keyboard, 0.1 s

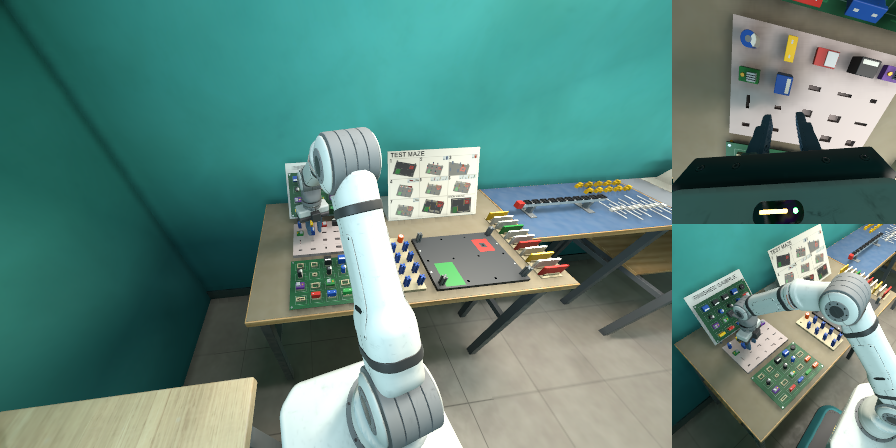R -84 599 634, 0 100 -1, 91 0 41, 30. Camera 1470, 0 67 75, 100 0 0

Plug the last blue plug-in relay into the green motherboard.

> a4 f4 w12 e5
